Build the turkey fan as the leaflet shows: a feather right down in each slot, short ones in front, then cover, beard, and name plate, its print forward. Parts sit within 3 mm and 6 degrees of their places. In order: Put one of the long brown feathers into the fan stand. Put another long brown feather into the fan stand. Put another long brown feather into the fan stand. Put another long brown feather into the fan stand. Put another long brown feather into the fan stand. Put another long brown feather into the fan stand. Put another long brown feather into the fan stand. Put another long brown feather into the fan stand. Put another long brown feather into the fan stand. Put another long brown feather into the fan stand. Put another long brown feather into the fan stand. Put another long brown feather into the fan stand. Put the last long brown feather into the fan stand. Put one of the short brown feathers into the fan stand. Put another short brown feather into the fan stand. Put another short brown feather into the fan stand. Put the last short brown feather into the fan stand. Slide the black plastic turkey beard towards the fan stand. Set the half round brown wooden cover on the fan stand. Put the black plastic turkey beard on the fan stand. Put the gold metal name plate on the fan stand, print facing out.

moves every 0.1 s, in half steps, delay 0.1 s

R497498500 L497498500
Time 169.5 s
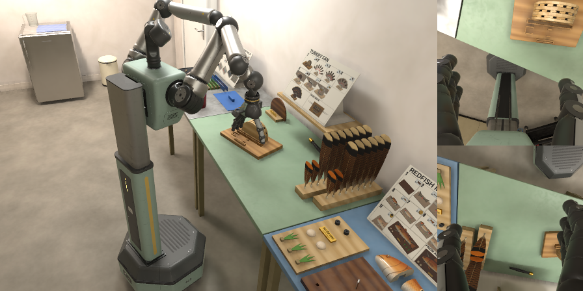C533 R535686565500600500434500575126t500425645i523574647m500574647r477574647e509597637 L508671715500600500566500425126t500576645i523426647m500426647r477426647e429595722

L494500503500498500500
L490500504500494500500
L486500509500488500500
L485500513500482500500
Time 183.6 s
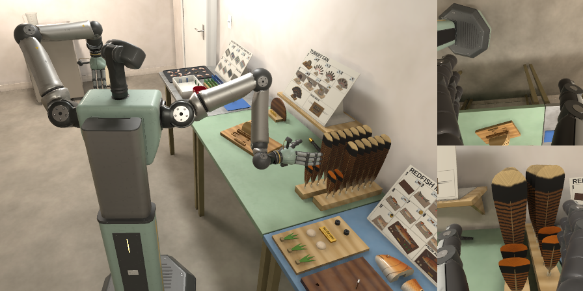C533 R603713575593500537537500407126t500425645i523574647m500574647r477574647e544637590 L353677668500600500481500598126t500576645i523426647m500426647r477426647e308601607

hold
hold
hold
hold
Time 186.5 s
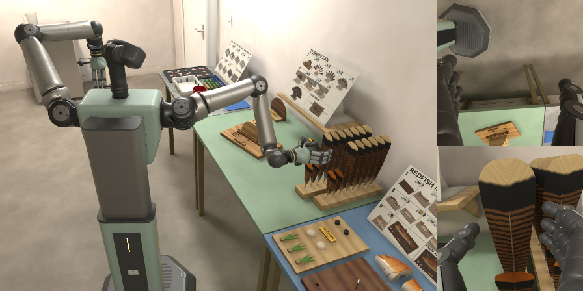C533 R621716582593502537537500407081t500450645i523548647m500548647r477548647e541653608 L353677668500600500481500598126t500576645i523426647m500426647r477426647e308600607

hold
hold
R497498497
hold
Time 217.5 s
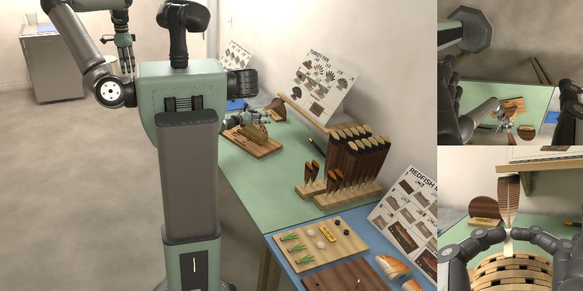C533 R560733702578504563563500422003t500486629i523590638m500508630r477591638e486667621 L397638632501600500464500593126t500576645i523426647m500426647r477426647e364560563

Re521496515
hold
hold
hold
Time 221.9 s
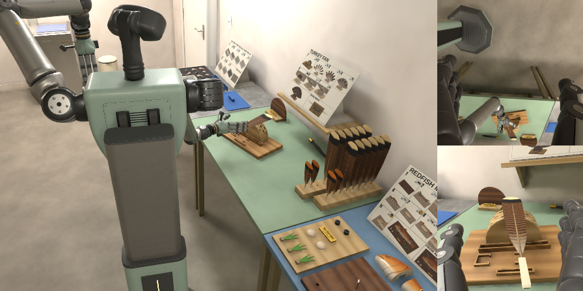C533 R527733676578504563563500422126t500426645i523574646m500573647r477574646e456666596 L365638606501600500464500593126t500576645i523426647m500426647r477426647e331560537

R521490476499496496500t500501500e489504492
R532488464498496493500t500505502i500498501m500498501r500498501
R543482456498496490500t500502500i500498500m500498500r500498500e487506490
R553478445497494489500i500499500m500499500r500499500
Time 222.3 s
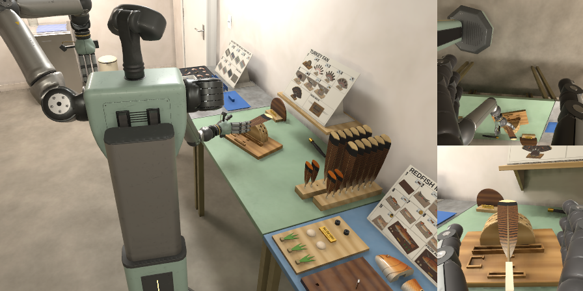C533 R533731670576501565565497424126t500427646i523573647m500573647r477573647e453666595 L365638606501600500464500593126t500576645i523426647m500426647r477426647e331560537

R557476441497492486500t500503501i500499500m500499500r500499500
R560474438497490483500t500500499i500499500r500499500
R554484447497488480500t500503500i500496500m500496500r500496500
R542492463495486476500t500503500i500495500r500495500
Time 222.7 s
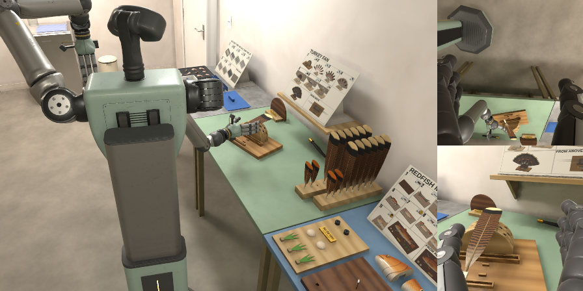C533 R545726658571495570569487429124t500429646i523571647m500571647r477571647e454671592 L365637606501600500464500593126t500576645i523426647m500426647r477426647e331561537

R527502481494484472500t500506500i500493500m500493500r500493500e528562466
R515508493492482470500t500503499i500496499m500496499r500496499e529570456
R508512500494482472500t500505499i500496499m500495499r500496499
R507512501494484472500t500507500i500496500m500496500r500496500e539560457
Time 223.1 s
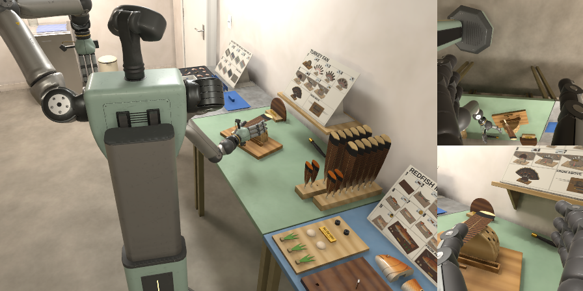C533 R550727655560485579573469439112t500434645i523563647m500564647r477563647e460685584 L365638606501600500464500593126t500576645i523426647m500426647r477426647e331561537

R508512500494484472500t500509500i500495500m500495500r500495500e540560450
R507514498494482472500t500508500i500494500m500495500r500494500
R508512500494482472500t500507500i500495500m500495500r500495500e550550457
R510510501493482473500t500505500i500495500m500495500r500495500
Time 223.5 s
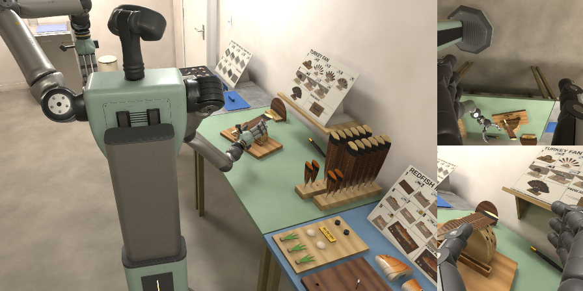C533 R551729656546478586571451449097t500443645i523557646m500558647r477557646e470697574 L365638606501600500464500593126t500576645i523426647m500426647r477426647e331560537

R508510500493482473500t500506500i500495500m500495500r500494500e556542454
R507508501494482472500i500495500m500495500e561540448
R508512500494482472500t500506500i500495500m500495500r500495500
R508510500494482472500t500500499i500495500m500495500r500494500e570528457
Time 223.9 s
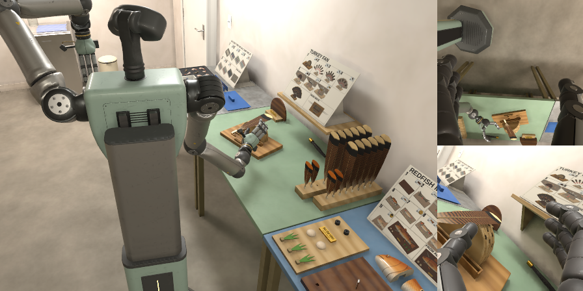C533 R552732657529474592565434462086t500448645i523552646m500552647r477552646e483705565 L365638606501600500464500593126t500576645i523426647m500426647r477426647e331560537

R507510501492482470500t500503500i500495500m500495500
R507510501493482473500t500501500i500495500m500495500r500495500e572516461
R509508503493482473500t500505500i500495500m500495500r500495500
R507510501493482473500t500508500i500495500m500495500r500495500e579504468
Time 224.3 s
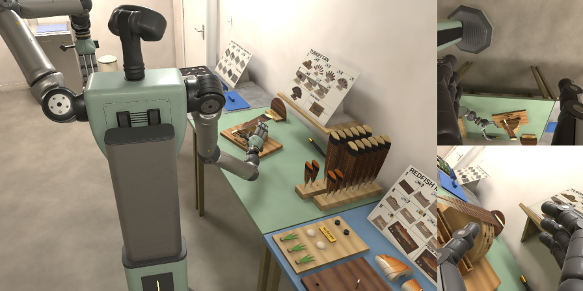C533 R553734657513475596555422472080t500450645i523547646m500547647r477546646e494708558 L365637606501600500464500593126t500576645i523426647m500426647r477426647e331560537

R507510504494482472500t500510500i500495500m500495500r500495500
R506510503492482470500i500495500m500495500r500495500e583492475
R503510506492482470500t500503500i500495500m500495500r500495500
R499514507493482473500t500504500i500495500m500495500r500495500e578480492
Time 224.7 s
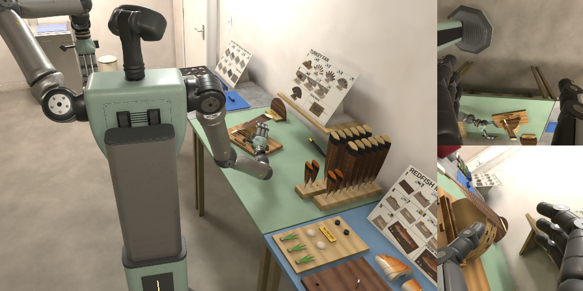C533 R554737659493480598538409484064t500459645i523540646m500541647r477540646e516707551 L365637606500600500464500593126t500576645i523426647m500426647r477426647e331560537

R499516510493482473500t500505500i500495500m500495500r500495500
R497516511494484472500i500495500m500495500r500495500
R496514513494484472500t500505500i500495500m500495500r500495500e570458520
R495516511493482473500t500505500i500495500m500495500r500495500
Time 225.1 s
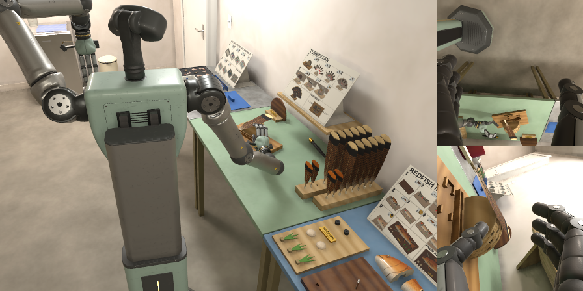C533 R554741661479486597522403491056t500462645i523536646m500536647r477535646e528702553 L365637606500600500464500593126t500576645i523426647m500426647r477426647e331560537

R496514507493484476500t500505500i500495500m500495500r500495500e550460526
R499512507493488479500t500501500i500499500m500499500r500499500
R494508506496490485500t500505499i500498500m500498500r500498500
R497502503497492489500t500502500m500498500
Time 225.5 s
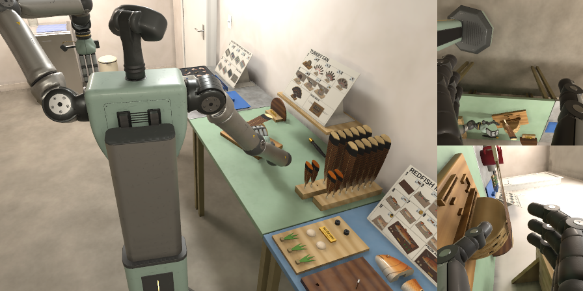C533 R553745664467496594505400497047t500467645i523531646m500531647r477530646e539694557 L365638606500600500464500593126t500576645i523426647m500426647r477426647e331561537

R497502500498496493500i500499500m500499500r500499500
Rt500505500i500497500m500497500r500497500
Rt500501500i500499500m500499500r500499500
Rt500504499i500498500m500498500r500498500
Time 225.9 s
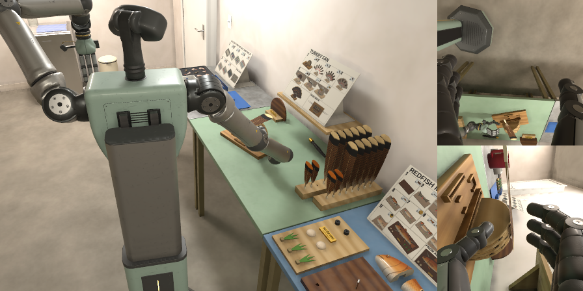C533 R553746664464499593500400498043t500469645i523530646m500530647r477529646e542691560 L365637606500600500464500593126t500576645i523426647m500426647r477426647e331560537

Rt500499500r500500501
Rt500499500r500500501
R497496497t500499500r500501500
R494494497r500500499
hold
R496496496
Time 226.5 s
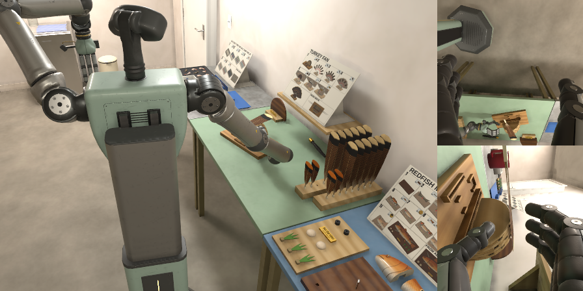C533 R553746664464499593500400499040t500470645i523528646m500528647r477528647e541691559 L365637606500600500464500593126t500576645i523426647m500426647r477426647e331560537

hold
hold
hold
R496496496
B501500499
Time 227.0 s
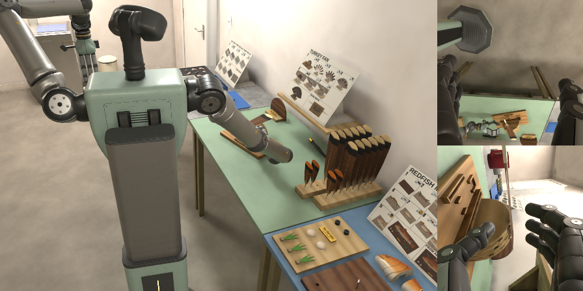C533 R552746664464499593500400499040t500470645i523528646m500528647r477528646e541692559 L365637606500600500464500593126t500576645i523426647m500426647r477426647e331560537

R493496496 B502500498
R494496497499498499500 B503500498
R493498496 B503500497
R491496494500498500500 B504500496
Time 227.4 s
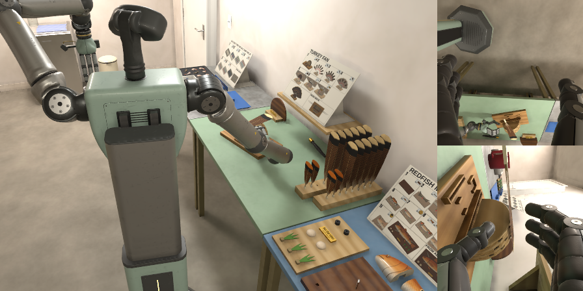C533 R552746664464500593499400499040t500470645i523528646m500528647r477528646e540693558 L365637607500600500465500594126t500576645i523426647m500426647r477426647e331560539

R490498493 B505500496
R489496495500498500500 B506500495
R486496495 B506499495
R486496495500498500500 B507499494
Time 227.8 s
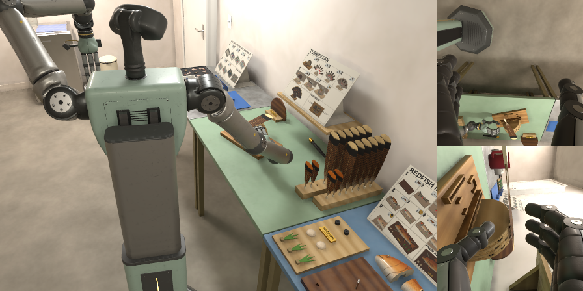C533 R552746664464500593499400499040t500470645i523528646m500528647r477528646e539695558 L367637611500600500466500594126t500576645i523426647m500426647r477426647e331560543

R486496492501496501500 B508500493
R484498493 B508500492
R482498493501496499500 B509500492
R480496492 B510500492
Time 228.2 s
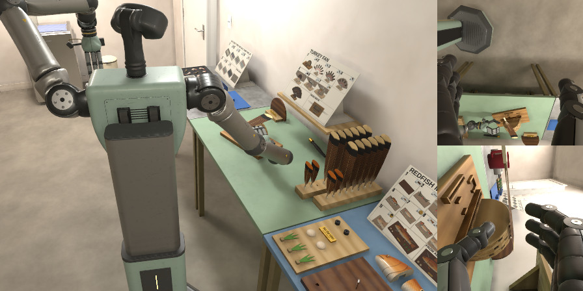C533 R552746664463499593500400499040t500470645i523528646m500528647r477528646e539696558 L369637616500600500468500595126t500576645i523426647m500426647r477426647e332560549

R481496490500496500500 B510500491
R479496490500496500500 B511499490
R480496492500496500500 B512499490
R479498490500496500500 B512499490
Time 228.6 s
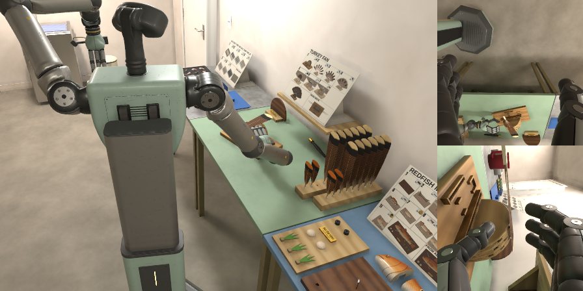C533 R552746664464499593499400499040t500470645i523528646m500528647r477528646e537698557 L371637622500600500471500596126t500576645i523426647m500426647r477426647e332560557

R479498490500496500500 B512500489
R477496489500496500500 B513500488
R474496489500494500500 B514500488
R473498490500494500500 B514499488
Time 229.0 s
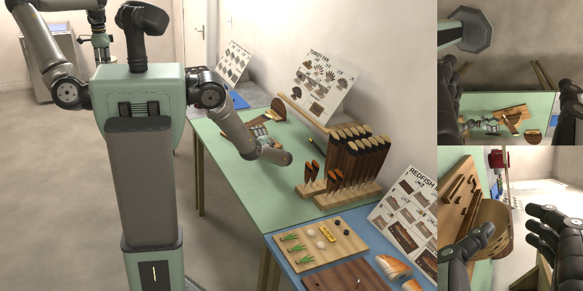C533 R552746664464500593499400499040t500470645i523528646m500528647r477528646e535701556 L375637630500600500474500597126t500576645i523426647m500426647r477426647e334560566

R473498490500494500500 B515499487
R474498489500494500500 B515499487
R474496489501494499500 B516499486
R473496488 B516499486
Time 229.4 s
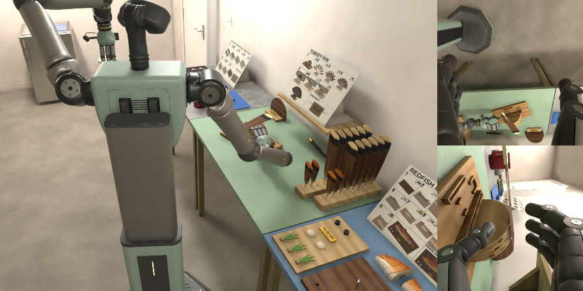C533 R552746664463500593499400499040t500470645i523528646m500528647r477528646e534703557 L379637639500600500478500598126t500576645i523426647m500426647r477426647e336560577

R472498486501494501500 B516500486
R472498489501494501500 B516500486
R472496489500494500500 B517499485
R470496488500494500500 B517499485
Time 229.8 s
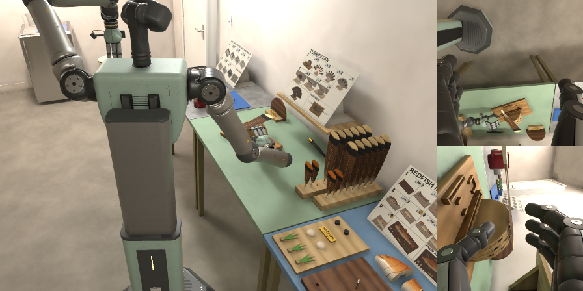C533 R552746664464499593500400499040t500470645i523528646m500528647r477528646e532705557 L384637649500600500482500598126t500576645i523426647m500426647r477426647e338560588

R472498489500494500500 B517499485
R472498489500494500500 B517500485
R469496486500494500500e487506499 B517499485
R469498486500494500500 B517499485
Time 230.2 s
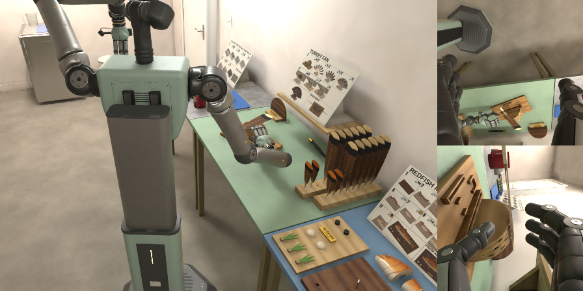C533 R552746664464500593500400499040t500470645i523528646m500528647r477528646e530706558 L390637658500600500487500599126t500576645i523426647m500426647r477426647e341560600

R469498489501492499500 B517499485
R470498488500492500500 B518500485
R470496488500494500500 B518499484
R469498489500494500500 B518499484
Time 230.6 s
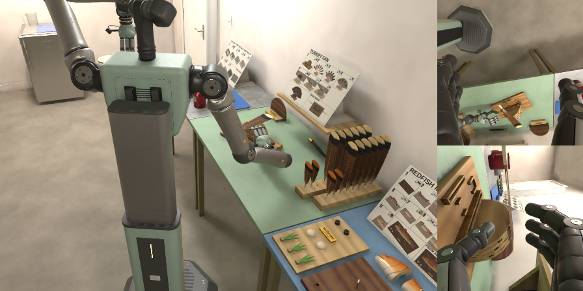C533 R552746664463500593499400499040t500470645i523528646m500528647r477528646e529707559 L395637667500600500491500600126t500576645i523426647m500426647r477426647e343560609

R472498489500494500500 B517499485
R472498486500494500500 B517500485
R469498486500494500500 B517500485
R469498489501494501500 B517499485
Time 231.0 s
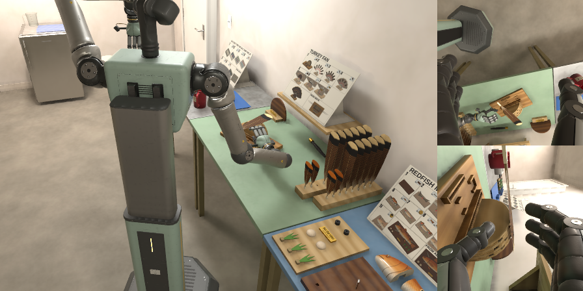C533 R552746664464500593499400500040t500470645i523528646m500528647r477528646e528708560 L402638676500600499496501600126t500576645i523426647m500426647r477426647e347560621

R469498489503494500500 B517499485
R473498490501494499500 B517499486
R474498489500494500500 B516499486
R473498488500494500500 B516499486
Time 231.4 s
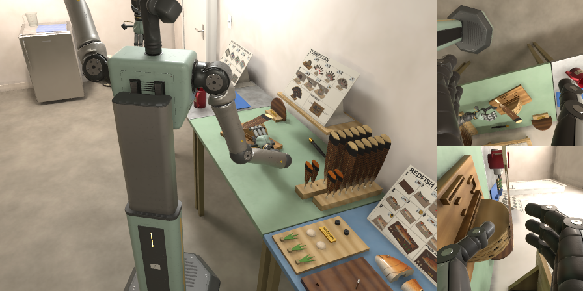C533 R552746665464499593499400499040t500470645i523528646m500528647r477528646e526709562 L410638686500600499501501600126t500576645i523426647m500426647r477426647e353560635

R473498488500494500500 B516500486
R472496489500494500500 B516500486
R473498490500494500500 B515499487
R476498490500494500500e490504502 B514499488
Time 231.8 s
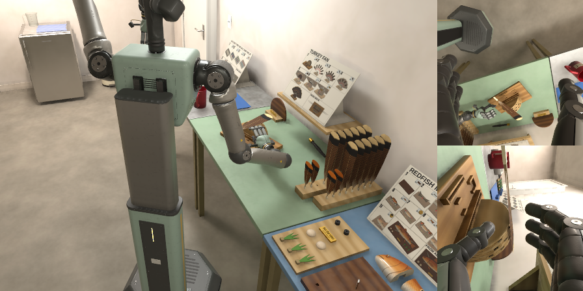C533 R552746665464499593500400499040t500470645i523528646m500528647r477528646e525710563 L416638694500600500505500600126t500576645i523426647m500426647r477426647e358560645

R477498489500494500500 B514500488
R476498490 B513500488
R476498490500496500500 B513499488
R479498490501494499500 B513499489
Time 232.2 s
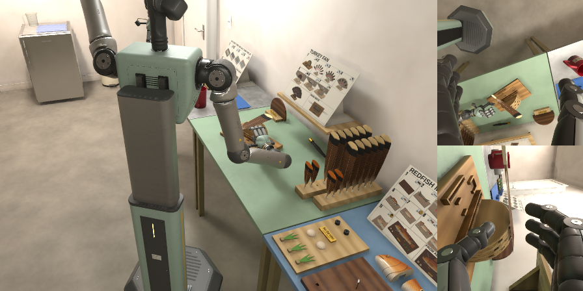C533 R552746665464500593500400499040t500470645i523528646m500528647r477528646e524710565 L422638700500600499508500600126t500576645i523426647m500426647r477426647e362560653

R480498492 B512500489
R482498493500496500500 B511500490
R480498492500496500500 B511499491
R480498492500496500500e501500490 B510499491
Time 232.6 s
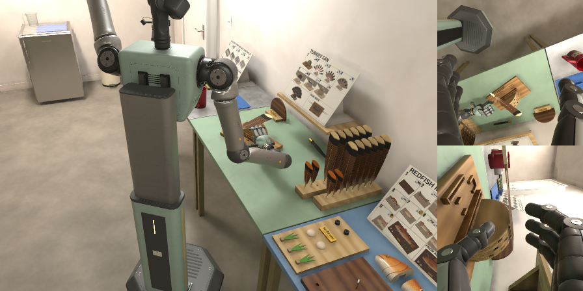C533 R552746665464500593499400499040t500470645i523528646m500528647r477528646e524711566 L428638705500600499511500599126t500576645i523426647m500426647r477426647e366560661

R483498495501496501500 B509500491
R486498492 B509500492
R486498492500498500500 B509500493
R486498495500496500500 B508500494
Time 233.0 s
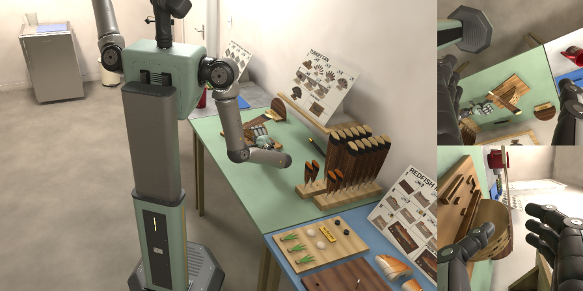C533 R552746664464499593500400499040t500470645i523528646m500528647r477528646e524710565 L432637709500600500514500599126t500576645i523426647m500426647r477426647e369560666

R487498496 B507500494
R487498496500498500500 B506499495
R489498495 B505499495
R491498494500498500500 B504500496
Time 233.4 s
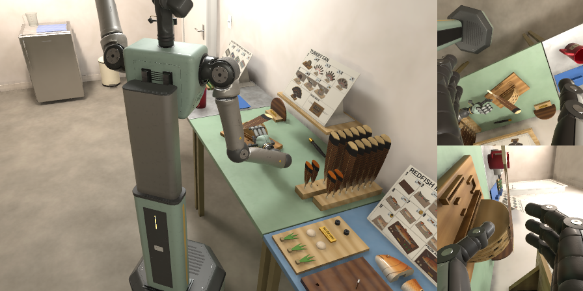C533 R552746665464499593500400499040t500470645i523528646m500528647r477528646e523711566 L435638712500600499515501599126t500576645i523426647m500426647r477426647e372560670

R493498496e504498493 B504500496
R494498497 B503500497
R494498497
B502500499
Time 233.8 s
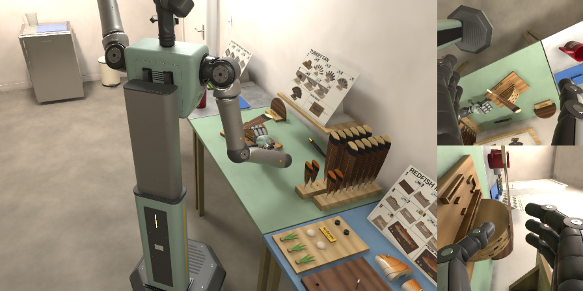C533 R552746665464499593500400499040t500470645i523528646m500528647r477528646e524710565 L437637713500600499516500599126t500576645i523426647m500426647r477426647e373560672

hold
hold
R499500499
hold
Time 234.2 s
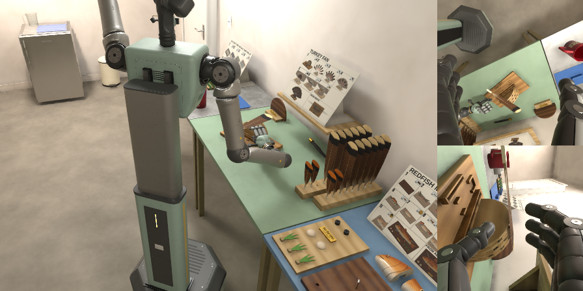C533 R552746665464499593500400499040t500470645i523528646m500528647r477528646e524710566 L437638714500600499516501599126t500576645i523426647m500426647r477426647e373560672

hold
hold
hold
R497498503
R494498509t500501500i500499500m500499500r500499500e504500499
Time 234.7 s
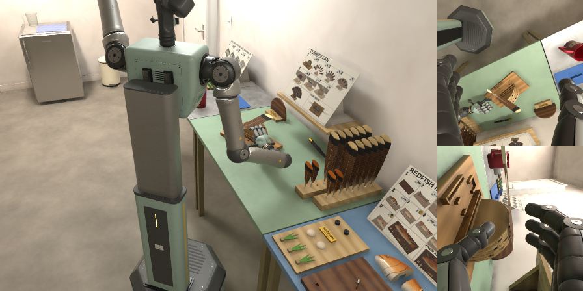C533 R552746665464499593500400499040t500470645i523528646m500528647r477528646e524710566 L437637714500600500516500599126t500576645i523426647m500426647r477426647e373560672

R492498517t500502500
R490498521t500504499i500498500m500498500r500498500e504500501
R488498527t500502500i500498500m500498500e506498500
R488498530t500502500i500499500r500499500e507498501
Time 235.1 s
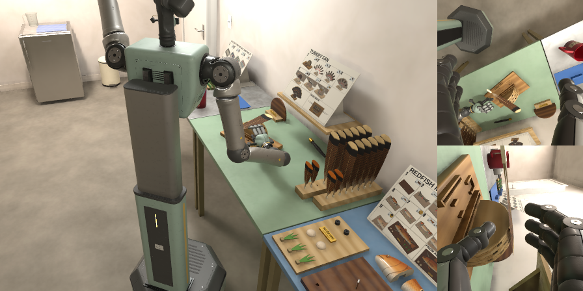C533 R551746668464499593500400499037t500472645i523527646m500527647r477527646e524710566 L437637714500600499516500599126t500576645i523426647m500426647r477426647e373560672

R486498534t500504500i500498500m500497500r500498500e507500504
R485498536t500502500i500497500e509500506
R486498534t500501500i500499500m500499500r500500501
R488498533t500503500i500498500m500498500r500498500
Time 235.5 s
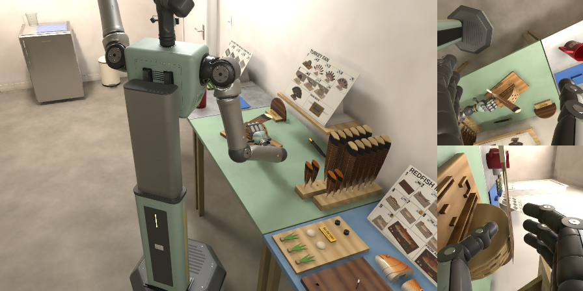C533 R548746677464499593500400499031t500475644i523524646m500524647r477525646e526710567 L437637714500600499516500599126t500576645i523426647m500426647r477426647e373560672

R486500528t500502500i500498500m500497500
R489498523t500501500i500499500m500499500r500499500
R490498516t500503499i500498499m500498499r500497499
R493498510t500501500i500498500m500499500r500497500
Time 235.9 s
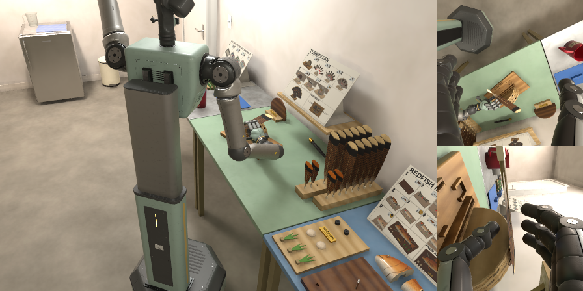C533 R546746683464499593500400499028t500477644i523523646m500522647r477524646e525711570 L437638714500600499516500599126t500576645i523426647m500426647r477426647e373560672

Rt500501500i500499500r500499500
Rt500504499i500498500m500498500r500499500
Rt500499500i500501500m500501500r500501500
Rt500502500i500499500m500499500r500499500
Rt500498501i500500501m500500501
Rt500500501i500499500m500499500
R500500497t500499501i500500501m500501500
R501502499m500501500
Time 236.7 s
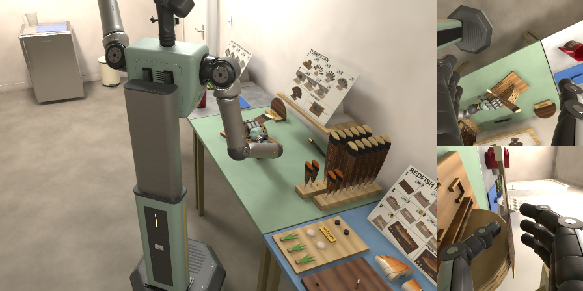C533 R545746684464499593500400499025t500478645i523521647m500521647r477521646e525711571 L437637714500600500516500599126t500576645i523426647m500426647r477426647e373560672

R501500499t500499500m500501500
hold
Ri500500499
hold
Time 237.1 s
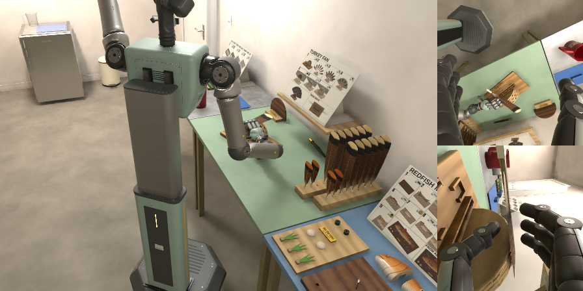C533 R545746684464499593500400499026t500477645i523521647m500521647r477521646e525711571 L437638714500600499516500599126t500576645i523426647m500426647r477426647e373560672

Rt500503500i500495499m500496500r500497500
Rt500505500i500495500m500495500r500496500
Rm500495500
Rt500505500i500496500m500495500r500496500
Rt500505500i500495500m500495500r500496500
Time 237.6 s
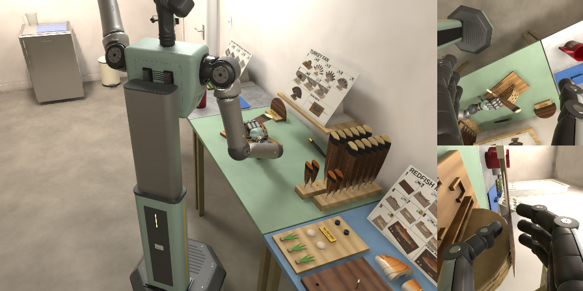C533 R545746684464499593500400499017t500482645i523516646m500516647r477517646e525711571 L437638714500600499516500599126t500576645i523426647m500426647r477426647e373560672

Rt500505500m500495500r500496500
Rt500505500i500495500m500495500r500496500
Rt500505500i500495500m500495500r500496500
Rt500505500i500495500m500495500r500496500
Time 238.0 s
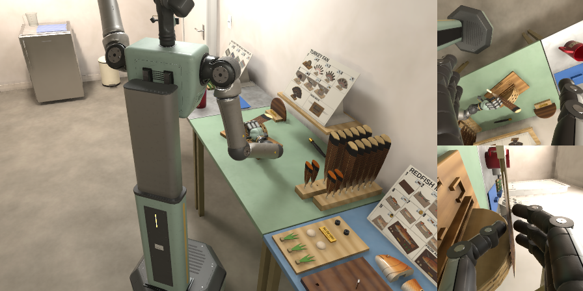C533 R545746684464499593500400499007t500487645i523511647m500511647r477513646e525711571 L437638714500600499516500599126t500576645i523426647m500426647r477426647e373560672

Rt500505500i500495500m500495500r500496500
Rt500505500i500495500m500495500r500496500
Rt500501500m500499499r500496500
Rt500499500i500499500r500495500
